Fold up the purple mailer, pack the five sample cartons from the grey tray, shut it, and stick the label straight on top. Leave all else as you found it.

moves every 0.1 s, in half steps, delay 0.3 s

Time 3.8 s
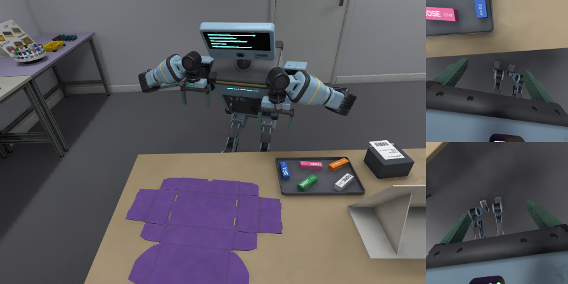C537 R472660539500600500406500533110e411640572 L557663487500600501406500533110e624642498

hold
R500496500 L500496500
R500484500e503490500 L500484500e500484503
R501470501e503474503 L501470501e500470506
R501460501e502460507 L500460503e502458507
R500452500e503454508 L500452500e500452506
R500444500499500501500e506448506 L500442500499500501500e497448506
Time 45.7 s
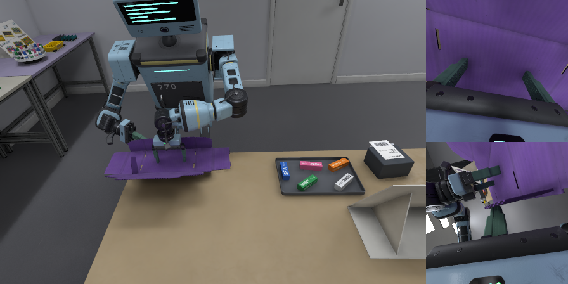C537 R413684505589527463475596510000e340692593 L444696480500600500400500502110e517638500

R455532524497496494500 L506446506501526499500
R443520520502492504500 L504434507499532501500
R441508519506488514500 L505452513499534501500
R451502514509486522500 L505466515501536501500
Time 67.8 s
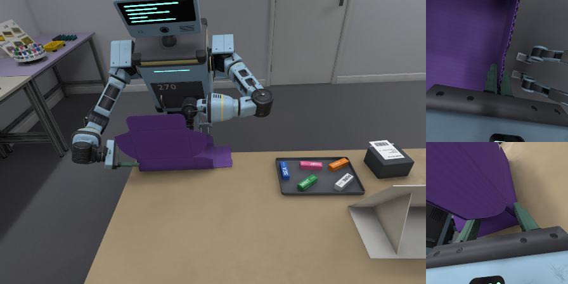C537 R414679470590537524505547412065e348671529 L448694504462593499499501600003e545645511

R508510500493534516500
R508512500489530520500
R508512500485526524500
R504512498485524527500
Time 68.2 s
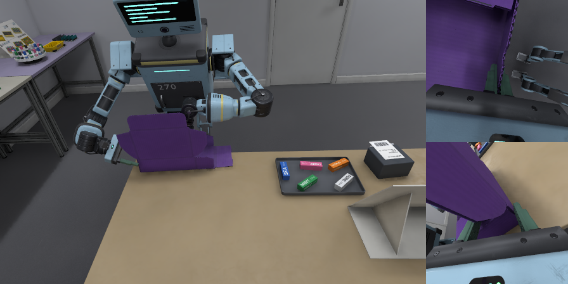C537 R415679469590543497476544414063e340675539 L448694504463593499499500600003e545645511

R503514497488522527500
R500514497491522530500
R497514500491522533500
R493516502492520534500
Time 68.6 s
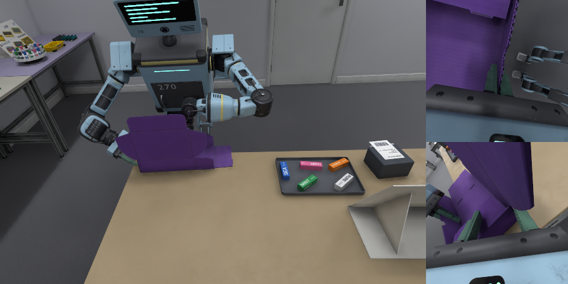C537 R416681469578557475452529417063e335675544 L448694504463593499499501600003e545645510

R492516503494516533500
R496512502496508521500
R497508500499502510500
hold
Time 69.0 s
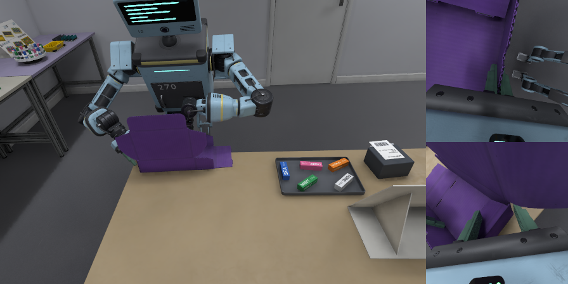C537 R416683469558571460435511425063e334673543 L448694504463593499499501600003e545645510

hold
R496508504503512511503
R495512509506526520494
R496512510508530518500
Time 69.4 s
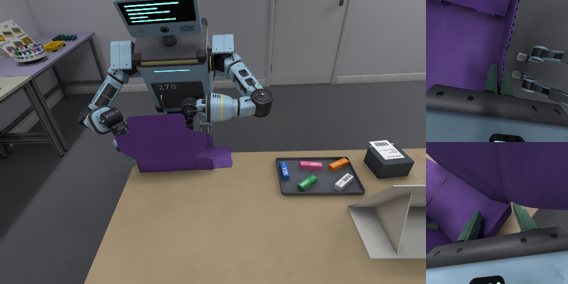C537 R415684469552574458432506427063e335672542 L448694504463593499499501600003e544645510

R496512510509532517494
R496514510509532514500
R496514510507534510497
R497516511506536506500
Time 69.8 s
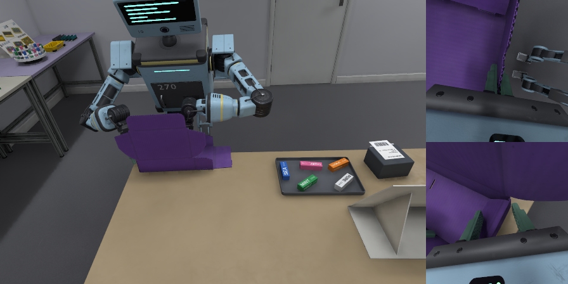C537 R415685471536581453420501441054e338673539 L447694504462593499500501600003e544645510

R496514510504536504497
R496514510504536504500
R499512510506536503497
R499514510504536501500
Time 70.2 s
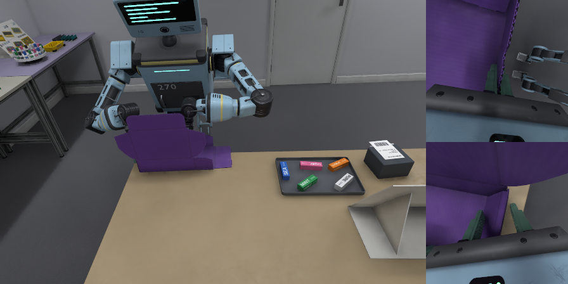C537 R414688473518585450407499464049e344675536 L447694504462593499500501600003e544645510

R497516509503534503493
R497518506501524501500
R494518503501514501487
R492512500501506501500
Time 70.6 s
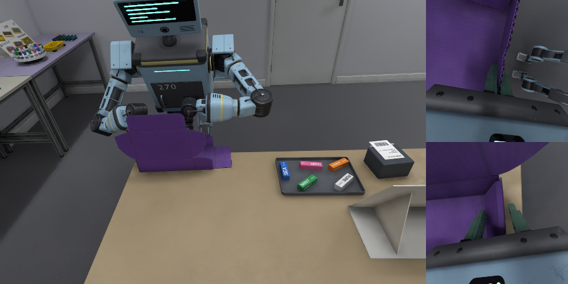C537 R414690475503586450400498491040e351679535 L447694504462593499500501600003e544645510

R487504499501502501479
R484500499
R486496498
R491496497
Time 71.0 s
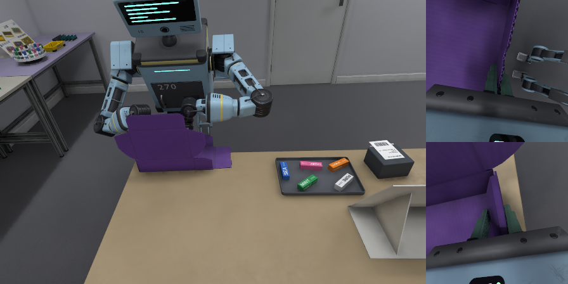C537 R413692476499587450400499500029e354680536 L447694504462593499500501600003e544645510

hold
hold
hold
R499498499500500503493
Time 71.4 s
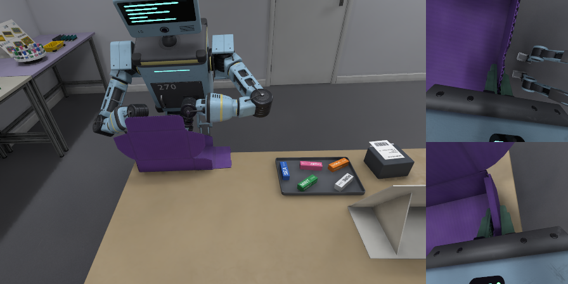C537 R412692476499587451400499501014e353680536 L447694504462593499500501600003e544645510

R497496500
R500498500499500501495
R500498500499500501495
R500498500500500503495
